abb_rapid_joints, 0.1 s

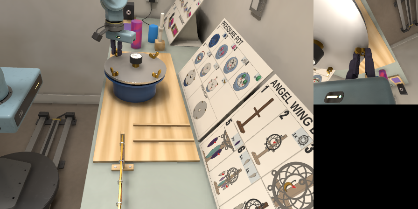R joints 4 27 27 109 -31 55 -49, 506 130 137, 0 0 -100, -92 40 0, 14. Torso joints 448. Base. Camera 565 -737 549, 11 79 -60, 99 -8 8
MoveAbsJ [3.8,27.4,26.6,109.5,-31.2,54.8,-49.2], vmax, fine, tool0;
g_MoveTo 13.6;
Set_torso [447.7];
Set_base [0.0,0.0,0.0];

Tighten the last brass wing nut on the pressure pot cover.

MoveAbsJ [1.8,27.2,24.2,109.1,-29.6,54.7,-40.8], vmax, fine, tool0;
g_MoveTo 0.0;
Set_base [0.0,0.2,0.0];
